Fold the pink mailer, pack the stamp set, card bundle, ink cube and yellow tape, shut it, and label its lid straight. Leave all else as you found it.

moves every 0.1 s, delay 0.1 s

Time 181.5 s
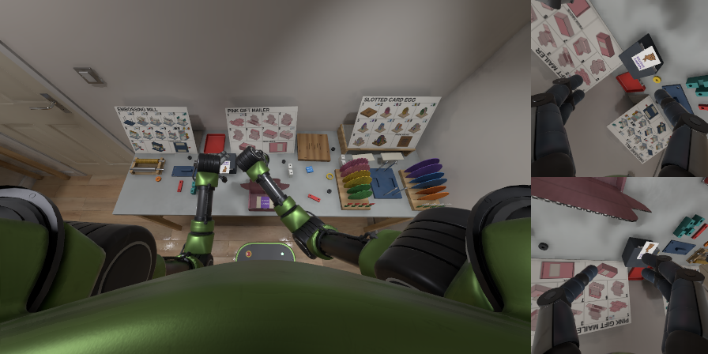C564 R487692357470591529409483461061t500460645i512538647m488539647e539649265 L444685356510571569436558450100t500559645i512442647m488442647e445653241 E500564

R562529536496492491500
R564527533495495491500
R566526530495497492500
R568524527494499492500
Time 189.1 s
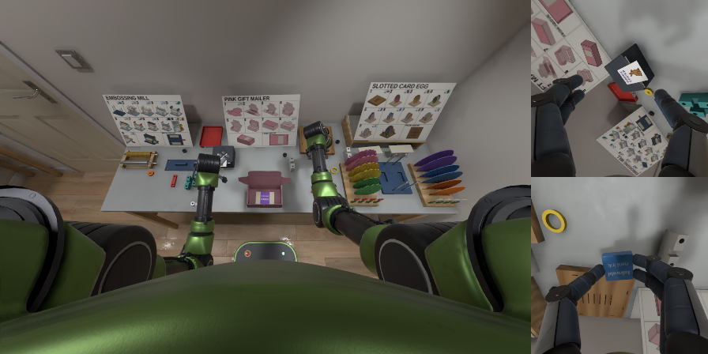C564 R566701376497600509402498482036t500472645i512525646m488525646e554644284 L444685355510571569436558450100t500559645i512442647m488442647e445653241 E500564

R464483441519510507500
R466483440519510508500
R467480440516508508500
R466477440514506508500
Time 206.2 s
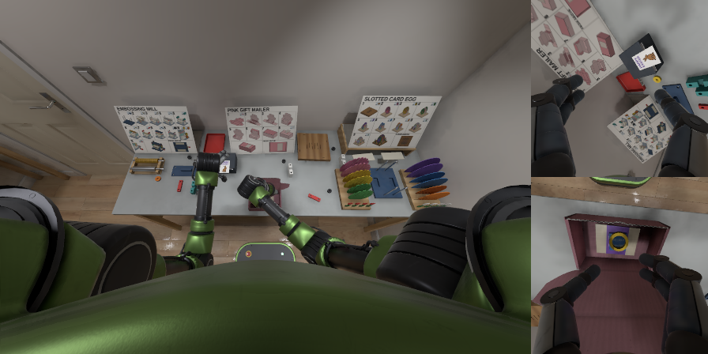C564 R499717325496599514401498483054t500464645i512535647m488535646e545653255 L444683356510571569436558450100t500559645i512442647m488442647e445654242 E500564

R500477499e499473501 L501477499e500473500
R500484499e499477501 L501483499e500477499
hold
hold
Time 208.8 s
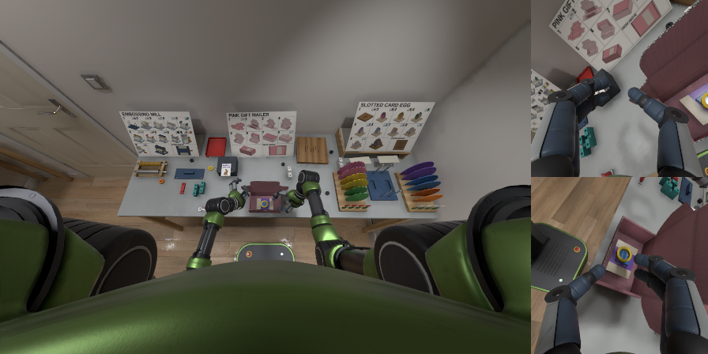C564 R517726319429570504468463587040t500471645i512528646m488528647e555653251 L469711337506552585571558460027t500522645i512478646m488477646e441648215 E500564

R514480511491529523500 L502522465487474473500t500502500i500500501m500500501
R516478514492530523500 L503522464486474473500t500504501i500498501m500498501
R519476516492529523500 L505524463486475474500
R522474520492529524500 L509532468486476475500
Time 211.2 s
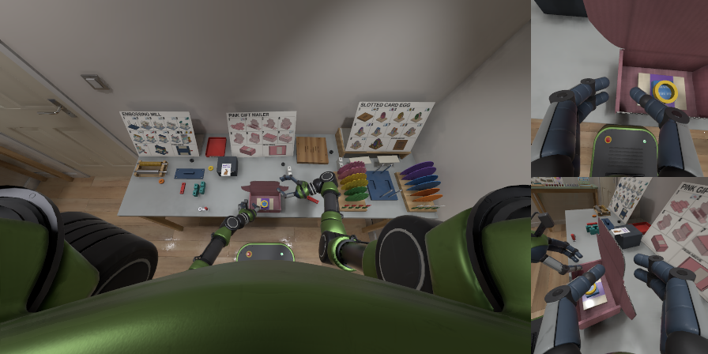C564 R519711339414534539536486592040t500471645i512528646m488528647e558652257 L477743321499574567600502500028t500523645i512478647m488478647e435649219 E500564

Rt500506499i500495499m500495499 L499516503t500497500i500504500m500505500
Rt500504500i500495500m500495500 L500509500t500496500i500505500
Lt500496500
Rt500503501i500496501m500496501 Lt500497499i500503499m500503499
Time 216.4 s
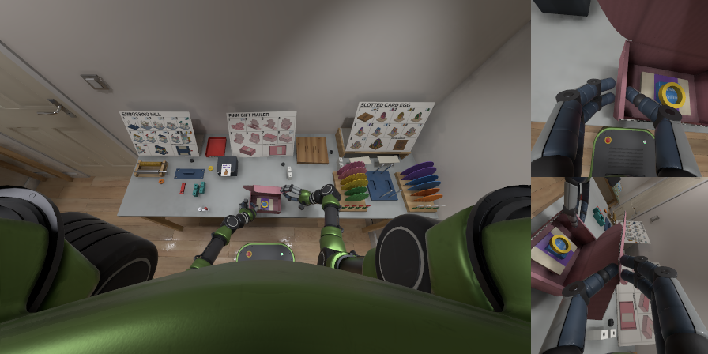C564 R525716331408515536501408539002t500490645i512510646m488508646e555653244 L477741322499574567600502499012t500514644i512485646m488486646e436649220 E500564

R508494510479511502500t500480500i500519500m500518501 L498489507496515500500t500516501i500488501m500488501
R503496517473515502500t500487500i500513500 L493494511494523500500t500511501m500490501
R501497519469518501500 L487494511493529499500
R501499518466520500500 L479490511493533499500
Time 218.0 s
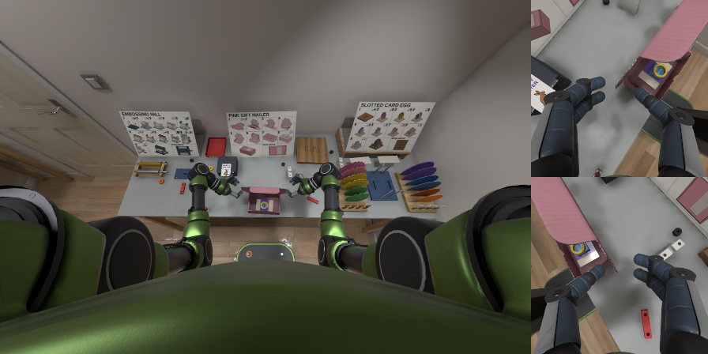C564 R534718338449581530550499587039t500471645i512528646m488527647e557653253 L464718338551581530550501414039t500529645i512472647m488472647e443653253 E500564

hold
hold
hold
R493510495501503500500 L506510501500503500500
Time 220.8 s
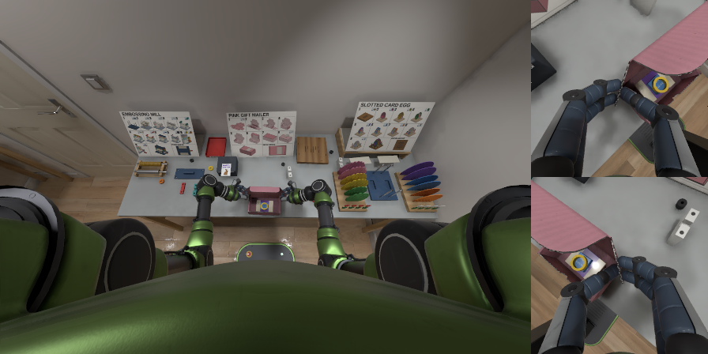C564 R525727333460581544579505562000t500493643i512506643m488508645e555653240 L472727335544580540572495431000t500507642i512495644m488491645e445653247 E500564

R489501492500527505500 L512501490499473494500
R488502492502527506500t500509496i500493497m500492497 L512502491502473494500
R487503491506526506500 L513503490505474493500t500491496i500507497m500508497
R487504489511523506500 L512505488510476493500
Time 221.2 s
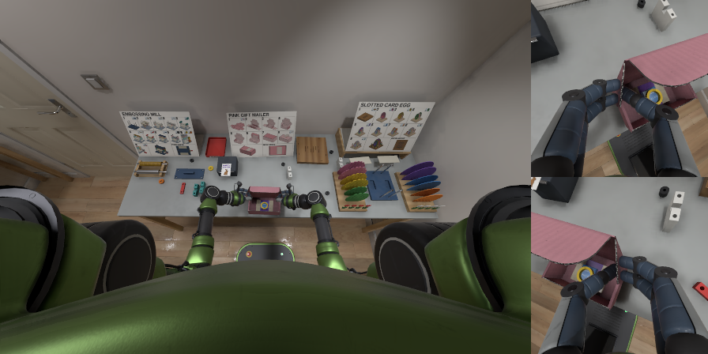C564 R522727331471579554593510535000t500492643i512507644m488507644e555652229 L475727333535578552589490455000t500508643i512494644m488493644e446652234 E500564

R489505488514520505500i500491497m500494498 L511507486514480493500
R493505490512513504500 L506506488512487495500i500509496m500506498
L503505493
L501503498503497499500
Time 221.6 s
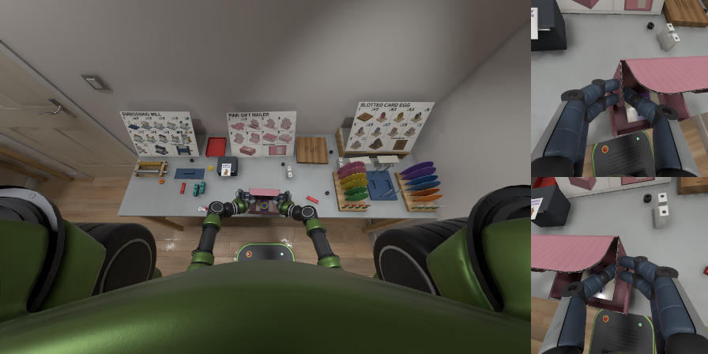C564 R519728328480569569598513516000t500492643i512508644m488506645e559649219 L478728330527569568596488474000t500508643i512492644m488494644e445650223 E500564

hold
Ri500490496
hold
hold
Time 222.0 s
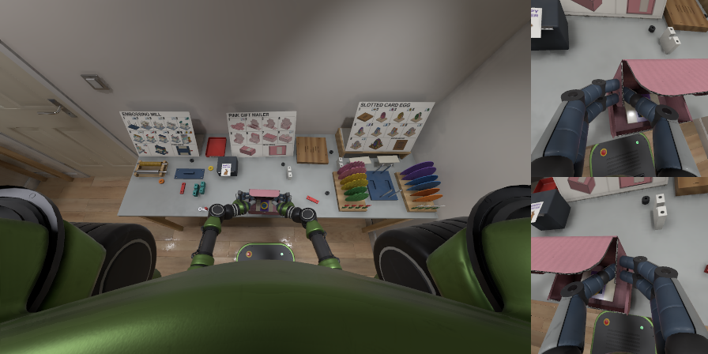C564 R519728328480568570598513515000t500492643i512508644m488506645e560649218 L478728329526567569596488475000t500508643i512493644m488494644e444650221 E500564

hold
R497503497507499499500 L502504496506501500500
R496506494512499499500 L503506493512501500500
R497509490517499499500i500489495m500495499 L504509490517501499500i500510496m500505499
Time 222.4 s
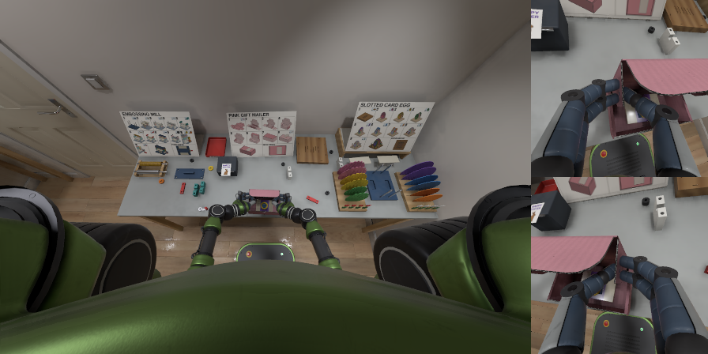C564 R519729327481566573598512515000t500492643i512508644m488506645e560649218 L478729329526565571596489475000t500508643i512493644m488494644e444650220 E500564

R498510490519499499500 L503510488518501499500
R498511490519499499500 L502511488519500499500i500512495m500504499
R498512491520499499500 L501512489519500500500
R498513491520499499500 L501512490520501500500
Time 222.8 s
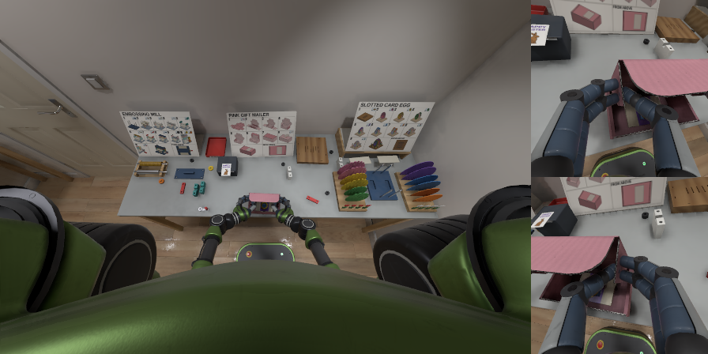C564 R519731324481550584598508517000t500492643i512508644m488506645e562648217 L479731326527549583596493473000t500508643i512491644m488494645e444649219 E500564

R498514492521499499500 L501512490520501500500
R498513493520500499500 L501512492520501500500
R499512494518500499500 L501511493518500500500
R499508497513500499500 L501507496513500500500
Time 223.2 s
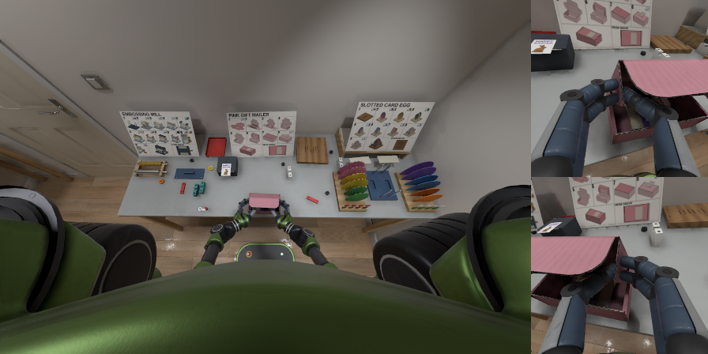C564 R518735322481530593598504519000t500492643i512508644m488506645e563650223 L478735323527530591596499472000t500508643i512491644m488494645e444650223 E500564

hold
hold
hold
R498500500501499499500
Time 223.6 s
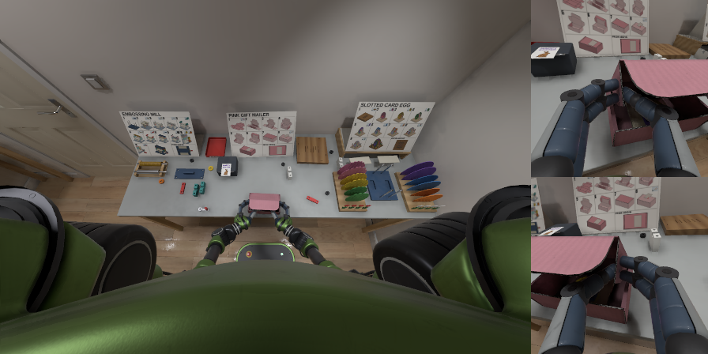C564 R519737320482523596598502518000t500492643i512508644m488506645e562651228 L478736322526522594596501473000t500508643i512492644m488494645e444651227 E500564

Ri500488494m500496498
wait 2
Rt500505498i500493497m500498499
Rt500499500i500500501m500500501
Rt500498500i500501500m500501500
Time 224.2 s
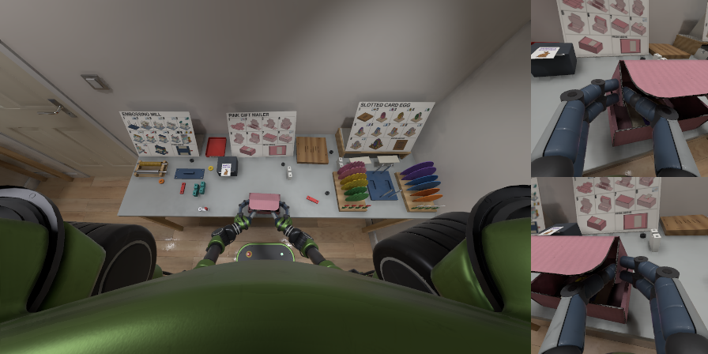C564 R519737321482523596598501518000t500492643i512508644m488506645e562651228 L478736322526522594596501473000t500508643i512492644m488494645e444651227 E500564

Rt500497500i500502500m500503500
Rt500497500i500503500m500504500
Rt500493501i500507501m500510501
Rt500492501i500510501m500510501
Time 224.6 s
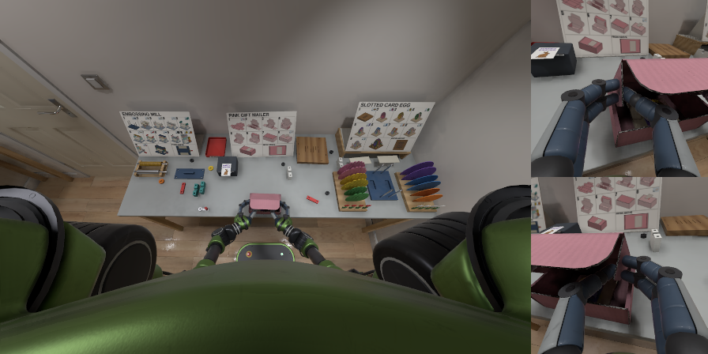C564 R518737321481522596598501519005t500488644i512512645m488509645e562651228 L479736322527522594596501472000t500508643i512493644m488493645e444651227 E500564

Rt500493501i500510501 Lt500490496i500512495m500505498
Ri500508502m500505501 L500500499
Rt500498501i500501501m500503500
R501498494i500497500m500502500
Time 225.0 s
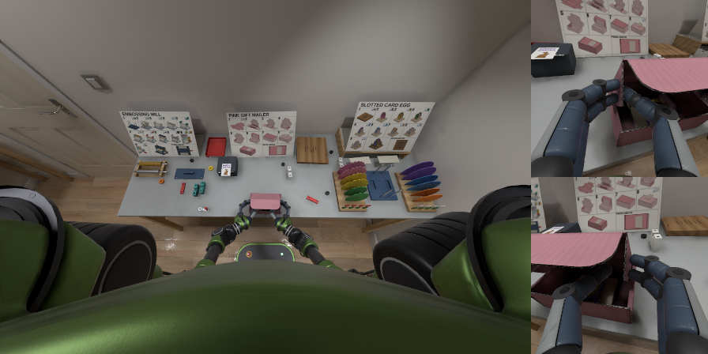C564 R518737321481522596598501519024t500480645i512523646m488519647e562651228 L479736322527522594596501472000t500508644i512493644m488493645e444651227 E500564

R503497484t500499500i500496500
R506493470500499500500
R509488459499498500500 Lt500489495i500512494
R509480459498496501500t500498500i500501500m500501500
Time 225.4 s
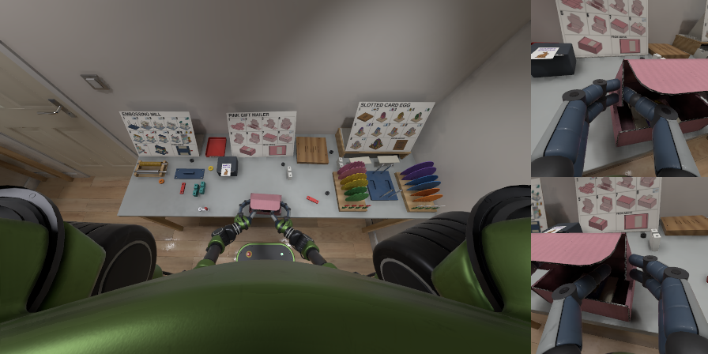C564 R519736317481522596598501519025t500479645i512521647m488521647e564650224 L479736322527522594596501472000t500508644i512494644m488493645e444651227 E500564

R506471470498493503500i500502500
R501465484497489504500t500496500i500504500m500503500
R492460504496485505500i500503500
R483457520494482506500t500497500i500503500m500503500
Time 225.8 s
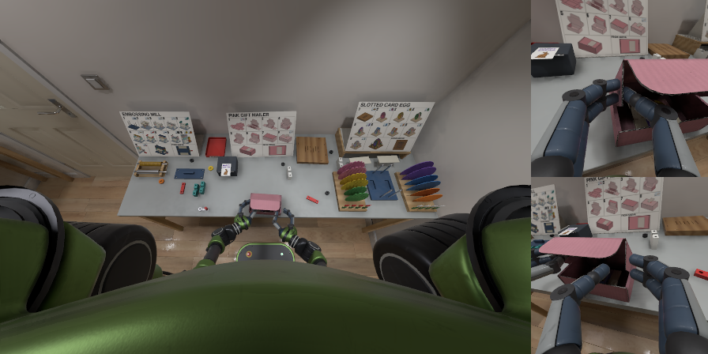C564 R521727306474524594597504526028t500477645i512522647m488522647e563645209 L478736322527522594596501472000t500508644i512494644m488493645e444651228 E500564

R479457534492477504500t500497500i500503500m500503500
R480460539490474500500t500497500i500503500m500503500
R484471535488469492500t500497500i500503500m500503500
R488484527486466484500t500497500i500503500m500503500
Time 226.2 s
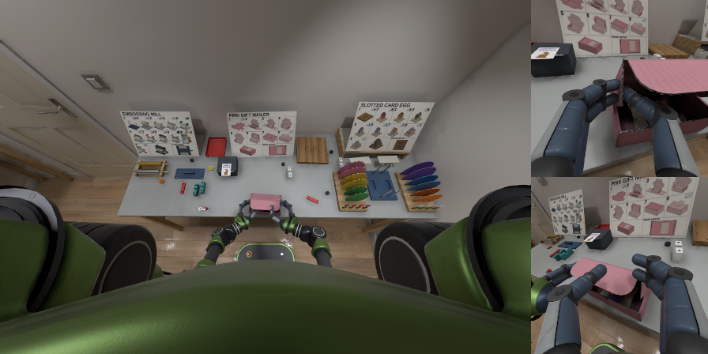C564 R515714314452529583588511547036t500473645i512526647m488526647e554646209 L479736322527522594596501472000t500508644i512494644m488493645e445651228 E500564

R491499517487465479500t500496500i500504500m500504500
R491511510490465477500
R488518505493464477500
R485521501495463478500
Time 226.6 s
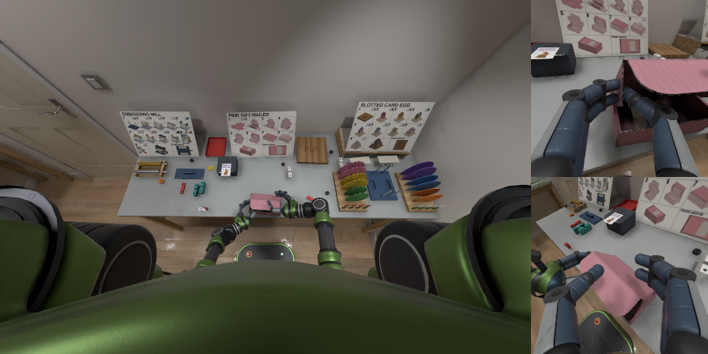C564 R510711320433550555566505575044t500469645i512530647m488530647e554651224 L479736322527522594596501472000t500508644i512494644m488493645e444651227 E500564

R484519500495461478500
R484516500495461478500
R486513502496466481500
R488511502497474485500
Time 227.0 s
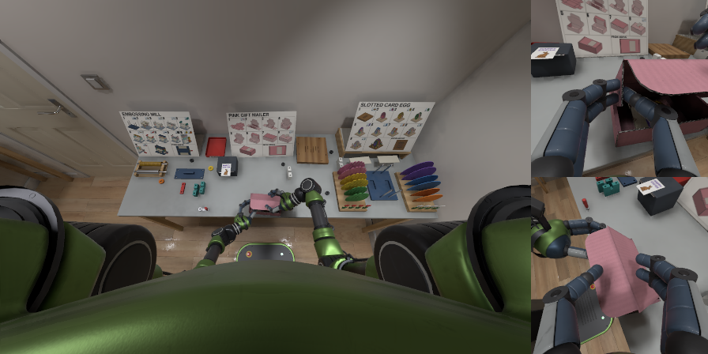C564 R505719320432570522529497596045t500468645i512531647m488531647e556653243 L479736322527522594596501472000t500508644i512494644m488493645e444651227 E500564

R491511502498484491500 Li500513493m500504499
R493511502
R495509501499497498500
hold
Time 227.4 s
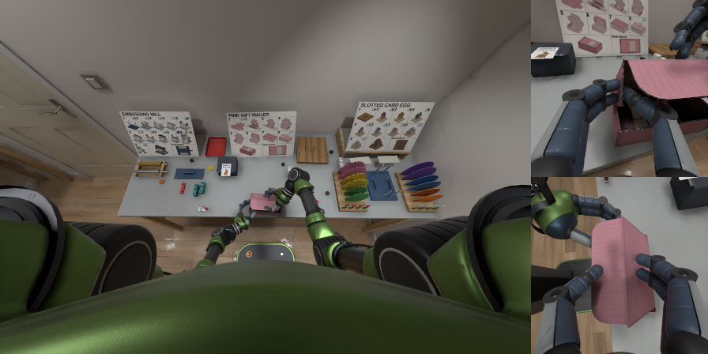C564 R502723320438579505505498600045t500468645i512531647m488531647e554653254 L479736322527522594596501472000t500508644i512494644m488493645e444651227 E500564

R499501500
R500500500
hold
hold
Rt500501501 Lt500494497i500507496m500502499
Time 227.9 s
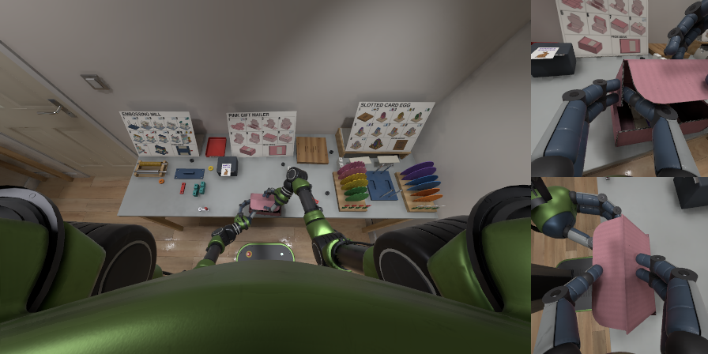C564 R501724321439579504505498600046t500468645i512531647m488531647e553652256 L479736322527522594596501472000t500508644i512494644m488493645e444651227 E500564

Lt500499500i500501500m500501500
Rt500501500 Lt500501500i500499500m500499500
Lt500503500i500498500m500497500
Lt500504500i500497500m500496500
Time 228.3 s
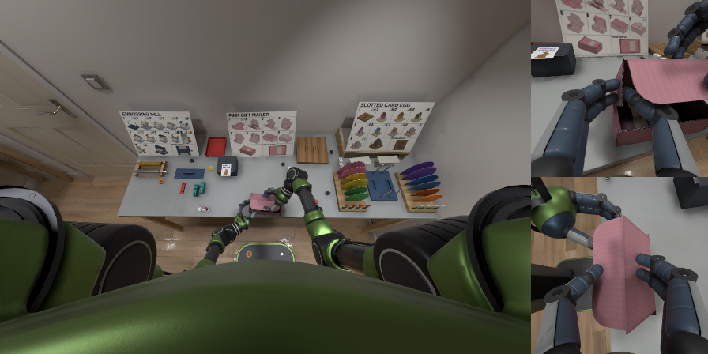C564 R501724321439579504505498600045t500468646i512531647m488531647e553652256 L479736322527522594596501472000t500509644i512492645m488493646e444651227 E500564

Lt500508500i500492500m500491500
Rt500501500 Lt500508501i500491502m500491501
Lt500506501m500493501
Li500495502m500496501
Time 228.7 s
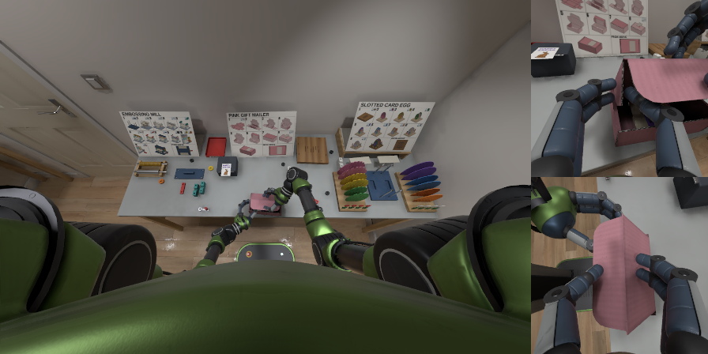C564 R501724321439579504505498600045t500468646i512531647m488531647e553652256 L479736322527522594596501472014t500517644i512486645m488485646e444651227 E500564

Lt500502501
L500499494i500498500
L498497485m500499500
L495495476500501500500
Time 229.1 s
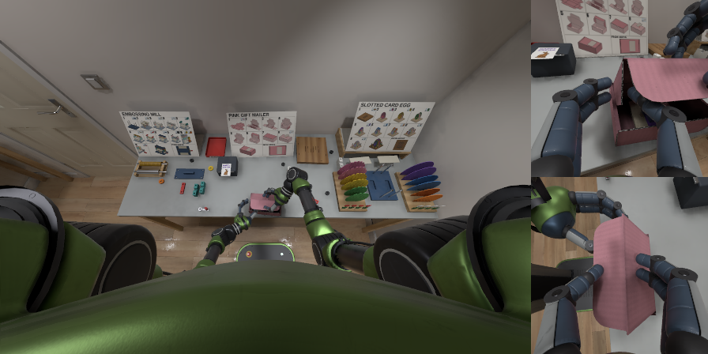C564 R501724321439579504505498600045t500469646i512531647m488531647e553652256 L479736321527522594596501472022t500520646i512481647m488481647e444651227 E500564

Rt500500499 L490492472
L487490476501504500500t500502500i500498500m500498500
Rt500499500 L483492484501507500500
L480494492501511500500
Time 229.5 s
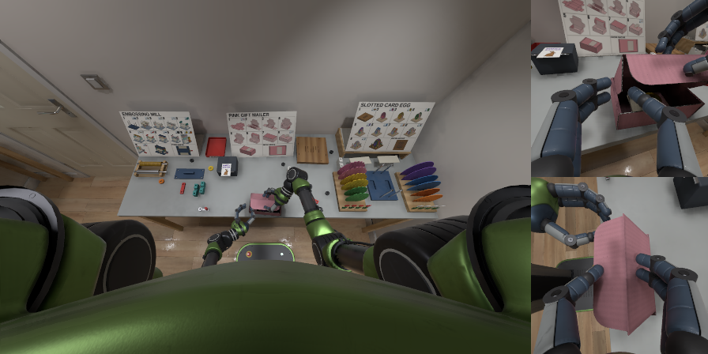C564 R501724321439579504505498600044t500469645i512531647m488531647e553652256 L476733314529522593595501470024t500521646i512480646m488480647e447650220 E500564

L478497496500514500500
Rt500501500i500498500m500498500 L477498498499515500500
R501502497505501500500t500502500 L476499500499516500500
R501505494513502499500t500506499i500495499m500495499 L475500501499516500500
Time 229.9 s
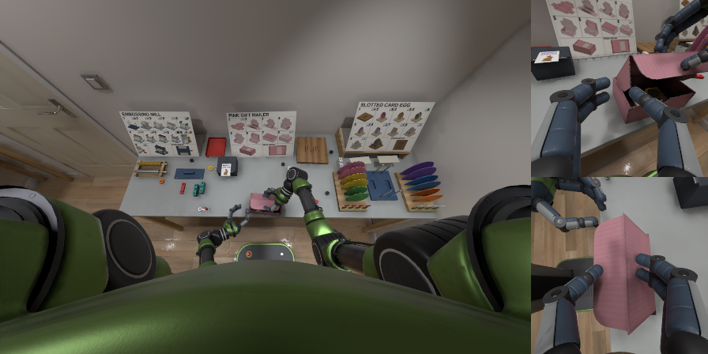C564 R501724321439579504505498600045t500468645i512530647m488530647e553652256 L469732312543522588590501456026t500522646i512479646m488479647e456650226 E500564

R502508491517502499500t500509498i500493498m500494498 L477499503500516500500
R501509491518502499500t500509498i500493498m500493498 L480499504500514500500
R501510493515501499500m500494499 L486499504500511500500
R501510496512501499500t500505499i500496500m500493499 L492499504500507500500
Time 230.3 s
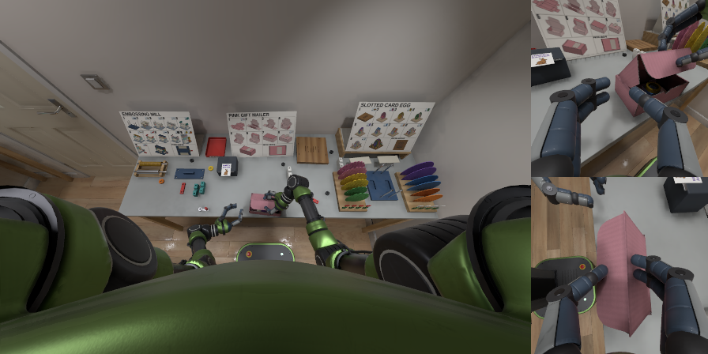C564 R502727319440578519507481598031t500476644i512523645m488526646e555653247 L462732313557522579581501442026t500522646i512479646m488479647e452652237 E500564

R501511497511501499500t500505499i500497500
R501511497512500499500t500501500i500499500m500497500
R501511496513500499500t500502501i500500501
R500509497515500499500i500500501m500498501
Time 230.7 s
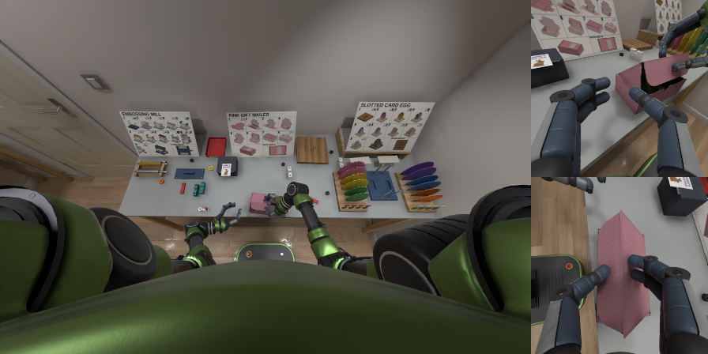C564 R502730318441575530507468595026t500478644i512520645m488522645e557653241 L461732313560522577578501438026t500522646i512479646m488479647e449653240 E500564

R500508497517500499500t500502500i500499500
R500507497518500499500t500503499i500498500m500496500
R500507496517500499500t500503499i500497500m500495499
R500505497516500499500
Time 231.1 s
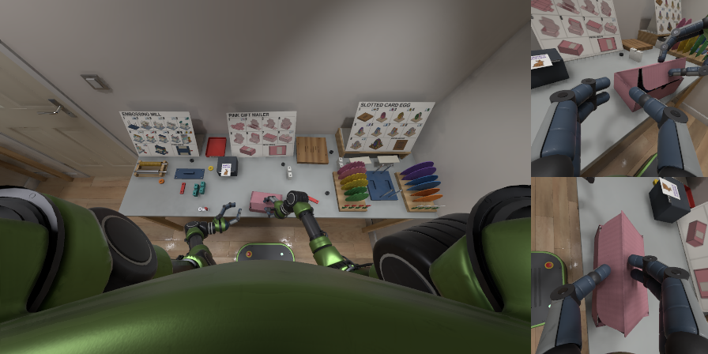C564 R502733318442569543506451587024t500479644i512519646m488522646e559652235 L461732314560522577578501438026t500522646i512479646m488479647e449653241 E500564

R500503497511500499500t500503500
Rm500496499
R500501499503500500500i500499500m500495499
hold
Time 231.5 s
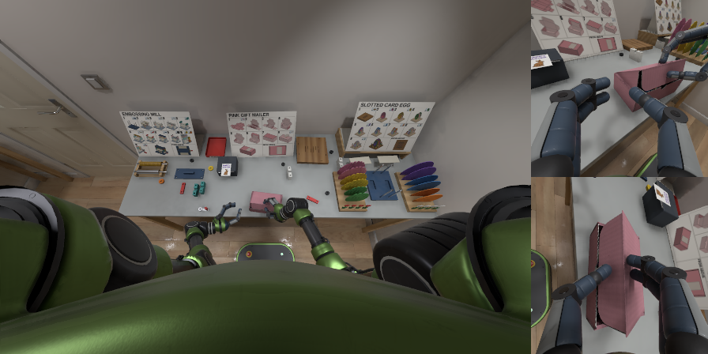C564 R502734318442564551506441581022t500481644i512518646m488521646e561652230 L461732314560522577578501438026t500522646i512479646m488479647e449653241 E500564

Rt500501500m500496499
Ri500501500m500497500
R500500500501500500500t500502499i500499500m500496499
R500500500505500499500t500503499m500495499
R500500500508500499500t500504499
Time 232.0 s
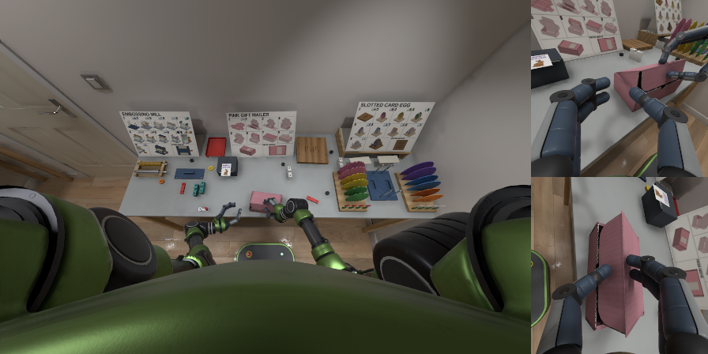C564 R502734318442563551506440580021t500481645i512517646m488521647e561652229 L461732314560522577578501438026t500522646i512479646m488479647e449653241 E500564

R500500500
R500501500505501500500i500499500
R500503499506501499500m500495499
R500506498507500499500i500498500
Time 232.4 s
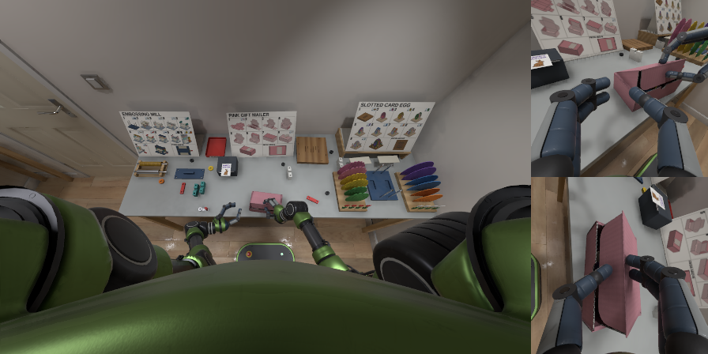C564 R502734318443560556505435576019t500482644i512517646m488520646e562651228 L461732314560522577578501438026t500522646i512479646m488479647e449653241 E500564

R499508496509500499500
R499509496509500499500t500501500i500499500m500496499
R500509495507500499500i500501500m500497499
R500508495505500499500t500500501m500498499
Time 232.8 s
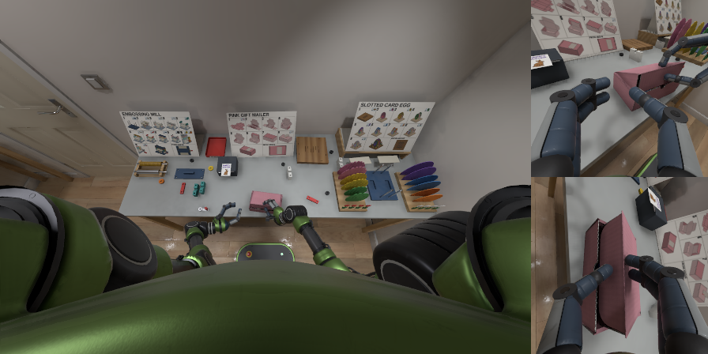C564 R501736317444556561505428570018t500482644i512516646m488519646e564651226 L461732314560522577578501438026t500522646i512479646m488479647e449653241 E500564

hold
Rt500499500i500501500m500498500
hold
Ri500501500m500498500
